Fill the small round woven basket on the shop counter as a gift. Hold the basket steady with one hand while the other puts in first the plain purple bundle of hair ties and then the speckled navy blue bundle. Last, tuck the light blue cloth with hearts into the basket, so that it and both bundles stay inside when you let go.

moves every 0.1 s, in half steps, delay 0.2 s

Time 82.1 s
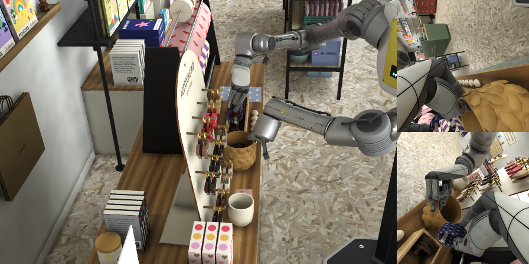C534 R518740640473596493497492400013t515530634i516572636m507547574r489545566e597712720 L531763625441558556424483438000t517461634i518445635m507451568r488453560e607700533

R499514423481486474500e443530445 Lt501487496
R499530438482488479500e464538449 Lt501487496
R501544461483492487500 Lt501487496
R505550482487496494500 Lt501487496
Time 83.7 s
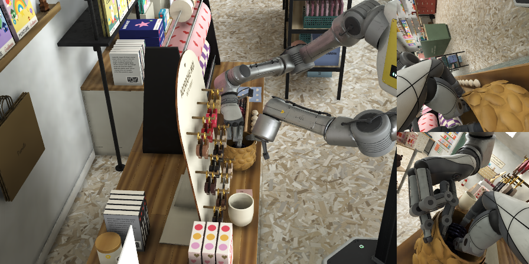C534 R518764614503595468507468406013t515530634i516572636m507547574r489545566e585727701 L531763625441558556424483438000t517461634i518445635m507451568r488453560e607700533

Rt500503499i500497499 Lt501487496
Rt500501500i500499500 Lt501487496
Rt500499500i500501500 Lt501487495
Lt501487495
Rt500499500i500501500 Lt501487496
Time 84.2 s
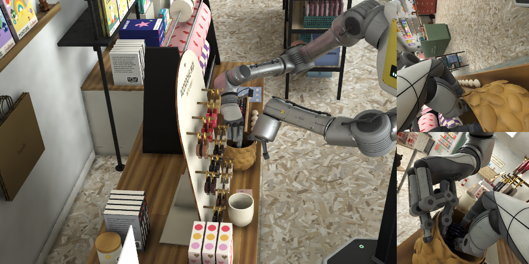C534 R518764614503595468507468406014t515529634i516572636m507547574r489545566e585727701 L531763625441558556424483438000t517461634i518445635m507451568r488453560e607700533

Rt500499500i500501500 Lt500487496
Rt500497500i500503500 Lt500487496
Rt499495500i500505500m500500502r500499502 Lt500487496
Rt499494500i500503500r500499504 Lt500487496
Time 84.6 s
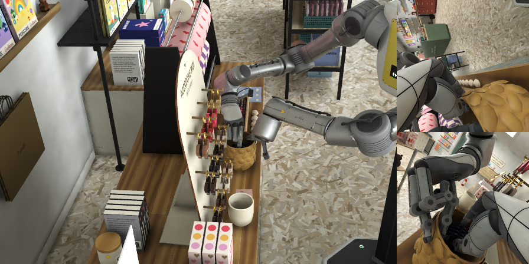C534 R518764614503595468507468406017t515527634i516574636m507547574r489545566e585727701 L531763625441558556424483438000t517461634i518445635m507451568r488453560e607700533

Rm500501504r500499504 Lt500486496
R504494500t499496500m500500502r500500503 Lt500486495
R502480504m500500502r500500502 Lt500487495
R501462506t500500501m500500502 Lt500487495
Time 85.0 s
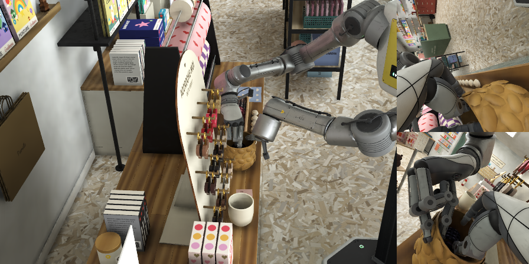C534 R518764614503595468507468406023t514523634i516578636m507547577r489544570e585727701 L531763625441558556424483438000t517461634i518445635m507451568r488453560e607700533

R500450507t500502500m500500502 Lt500487496
R500446507502502501500t501503500m500500502 Lt500487496
R500440507509502501500 Lt500487496
R501436513513504501500 Lt500487496
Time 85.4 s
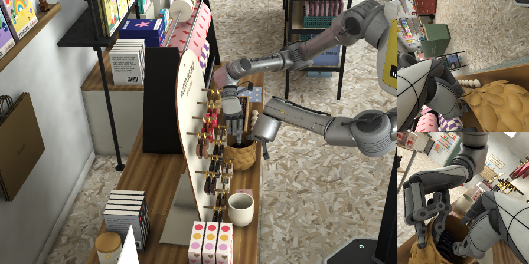C534 R518756615502595468507468406024t514522634i516578636m507547579r489544571e584724703 L531763625441558556424483438000t517461634i518445635m507451568r488453560e607700533

R506450539515514502500 Lt500487496
R513472570515528502500 Lt500487496
R517488589513536501500e568484550 Lt500487496
R517494596512536503500 Lt500487496
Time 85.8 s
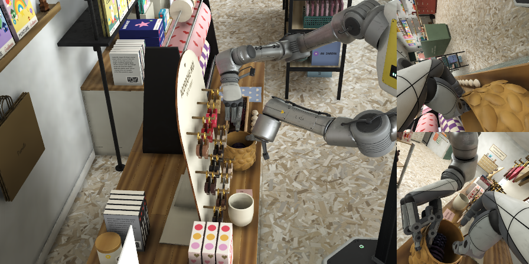C534 R518745623498598478497478402022t514524634i516578636m507547580r489544571e585715712 L530763624441558556423483438000t517461634i518445635m507451568r488453560e607700533

R516496593511536505500 Lt500487495
R515496592512538503500 Lt500487495
R515498592512538503500 Lt500487496
R515498592512536503500 Lt500487496
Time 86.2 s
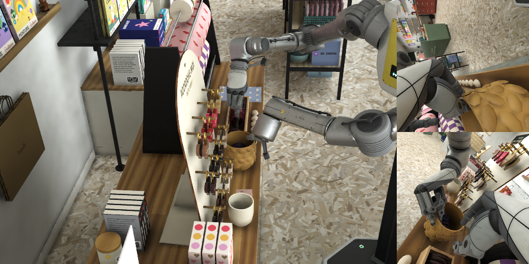C534 R521744641492599486475485404022t514524634i516578636m507547580r489544571e598714719 L531763625441558556424483438000t517461634i518445635m507451568r488453560e607700533

R515498592512536503500 Lt500487496
R514496594514538504500e568502508 Lt500487496
R516496593514538504500 Lt500487496
R516498593512538503500 Lt500487496
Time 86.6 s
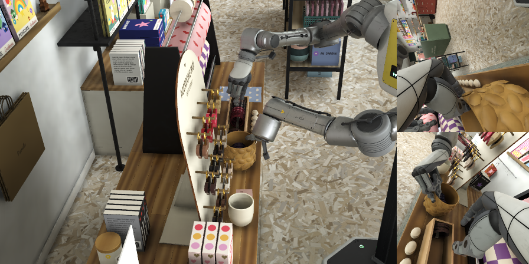C534 R523744661488599497451492413022t514524634i516578636m507547580r489544571e613711724 L531763625441558556424483438000t517461634i518445635m507451568r488453560e607700533

R514498594512538503500 Lt500487496
R514498594514538504500 Lt500487496
R514500594514536504500 Lt500487495
R513502596514536504500 Lt500487495
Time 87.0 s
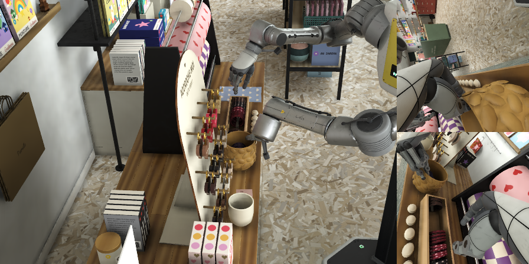C534 R525743681486599509429497429022t514524634i516578636m507547580r489544571e627712725 L531763625441558556424483438000t517461634i518445635m507451568r488453560e607700533

R511508599512538503500 Lt500487496
R509514601512538503500e528524482 Lt500487496
R508522602512538503500 Lt500487496
R506528606514536504500 Lt500487496
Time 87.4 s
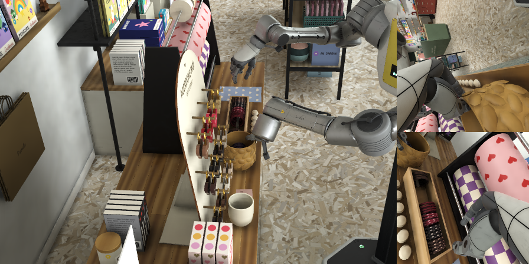C534 R527744701488597520413500450022t514524634i516578636m507547580r489544571e636713724 L531763625441558556424483438000t517461634i518445635m507451568r488453560e607700534

R503534604514534504500 Lt500487496
R502540601512532503500 Lt500487496
R501542588511528502500 Lt500487496
R499538575508524503500 Lt500487496
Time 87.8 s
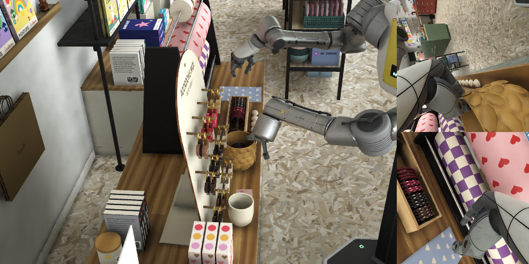C534 R527750723492595531404500473022t514524634i516578636m507547580r489544571e641717720 L531763624441558556424483438000t517461634i518445635m507451568r488453560e607700533

R500532559508518503500 Lt500487495
R500524545506514502500 Lt500487495
R501514524 Lt500487496
Lt500487496
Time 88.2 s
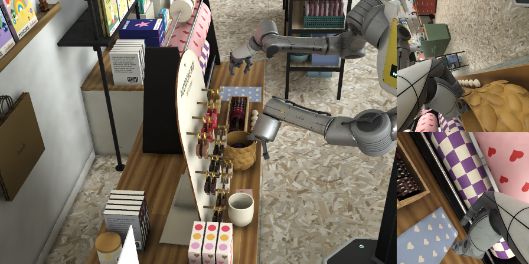C534 R527757739496593537401500489022t514524634i516578636m507547580r489544571e640722717 L531763625441558556424483438000t517461634i518445635m507451568r488453560e607700533

Lt500487496
Lt500487496
Lt500487496
Lt500487496
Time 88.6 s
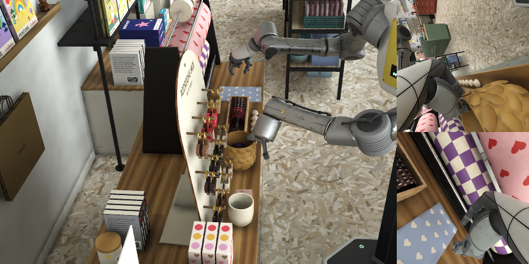C534 R527758740497593537400500490022t514524634i516578636m507547580r489544571e639723716 L531763624441558556424483438000t517461634i518445635m507451568r488453560e607700533

R504508500t500497500i500502500 Lt500487496
R504524500t499494500i500506500 Lt500487496
R503538499t499491500i500509500 Lt500487495
R503544499t499490500i500510500 Lt500487495
R503548499t498489500i500511500 Lt500487496
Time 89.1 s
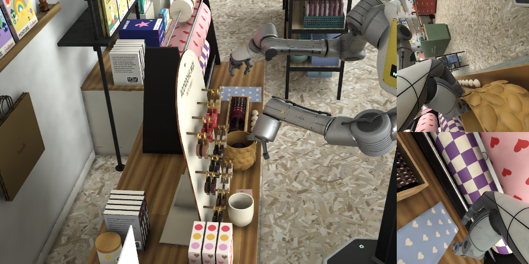C534 R527761740497593537400500490026t514521634i516580636m507547580r489544571e640724715 L531763625441558556424483438000t517461634i518445635m507451568r488453560e607700533

R504548500t498489500i500511500 Lt500487496
R503546499i500507499 Lt500487496
R504546500 Lt500487496
R504542500 Lt500487496
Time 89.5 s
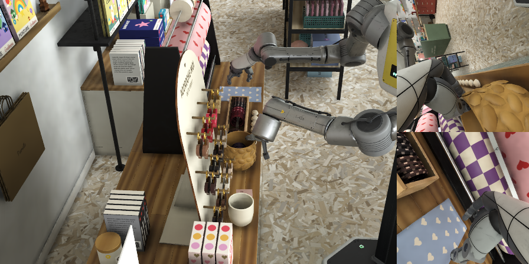C534 R527772741497593537400500490049t511506634i516596636m507547580r489544571e639729711 L531763625441558556424483438000t517461634i518445635m507451568r488453560e607700533

R503534499 Lt500487496
R503524499 Lt500487496
R503518499 Lt500487496
R503514499 Lt500487496
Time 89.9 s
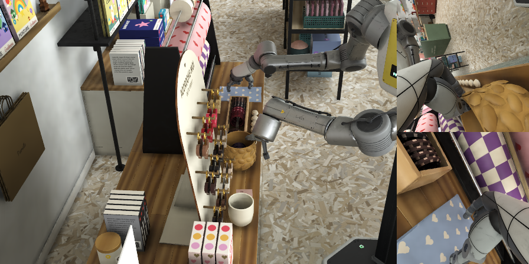C534 R527780741497593537400500490052t511504634i516597635m507547580r489544571e639731709 L531763625441558556424483438000t517461634i518445635m507451568r488453560e607700533

R503512499 Lt500487495
R504508500 Lt500487495
R504508500500502500500 Lt500487496
Ri501500501 Lt500487496
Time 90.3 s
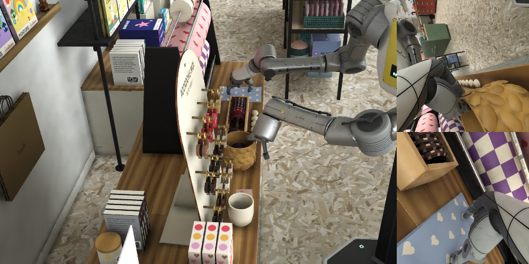C534 R527783741496593537400500490052t511504634i516597635m507547580r489544571e639732707 L531763624441558556424483438000t517461634i518445635m507451568r488453560e607700533

Lt500487496
Rt500500499 Lt500487496
Rt500501499i501495500 Lt500487496
R503506502498500499500t501504500i501496500 Lt500487496
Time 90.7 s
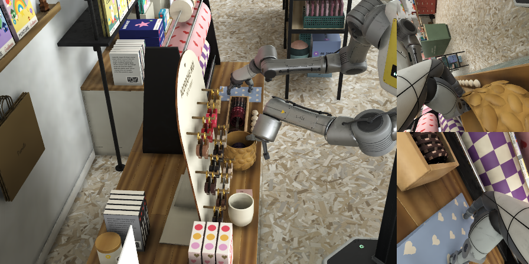C534 R527783740495593538400498491052t511504634i515597635m507547580r489544571e639733707 L531763624441558556424483438000t517461634i518445635m507451568r488453560e607700534

R503506502500500500500t501506500i501495500 Lt500487496
R505506503500502500500i501494500 Lt500487496
Rt501506500i501494500 Lt500487495
Rt501506500i501494500 Lt500487495
R503508499i501494501 Lt500487496
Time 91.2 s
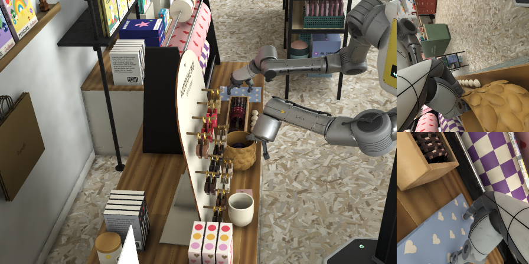C534 R527783741495592538400498491049t511505633i515595635m507547580r489544571e639733706 L531763624441558556424483438000t517461634i518445635m507451568r488453560e607700534

Rt501506501i501493501 Lt500487496
Rt501506501 Lt500487496
Ri501495500 Lt500487496
R503510502t501504500 Lt500487496
Ri501495500 Lt500487496
Ri501495500 Lt500487496
Lt500487496
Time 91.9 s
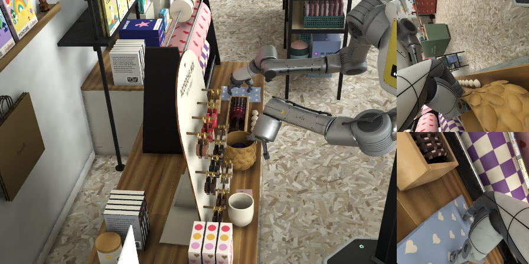C534 R527783741495592538400498491046t511507634i515591635m507547580r489544571e639733706 L531763624441558556424483438000t517461634i518445635m507451568r488453560e607700534

Ri501495500 Lt500487496
Lt500487495
Ri501495500 Lt500487495
R504510500i501494500 Lt500487496
Lt500487496
Rt500501500 Lt500487496
Ri501494500 Lt500487496
Lt500487496
Lt500487496
Rt500501500 Lt500487496
Lt500487496
Lt500487496
Lt500487495
Lt500487495
Lt500487496
Rt500508501i502492500 Lt500487496
Rt501524499i503477497m500500497r500500498 Lt500487496
Rt503539494i505464491r500500497 Lt500487496
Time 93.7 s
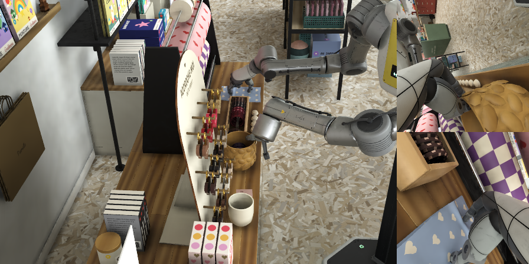C534 R527783741495592538400498491046t511506633i515589635m507547580r489544571e639733706 L531763624441558556424483438000t517461634i518445635m507451568r488453560e607700534

Rt504543491i506464489m500500496r500500497 Lt500487496
Rt504538489i504475491m500500497r500500497 Lt500487496
Rt501524492i502485495m500500497r500500497 Lt500487496
R503508499t501522492i501484494m500500497r500500497 Lt500487496
